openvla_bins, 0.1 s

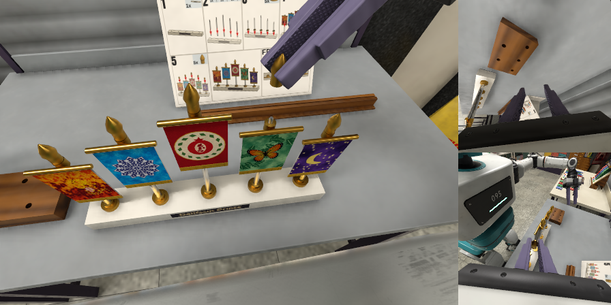R 57 -92 231, -67 65 36, -44 -74 51, 17. L -472 -36 373, 45 2 89, -75 -54 38, 51. Base. Head -10 55. Camera 448, 0 -57 -82

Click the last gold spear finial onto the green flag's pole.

129 133 132 128 128 128 3 128 128 128 128 128 128 101 128 128 128 128 128
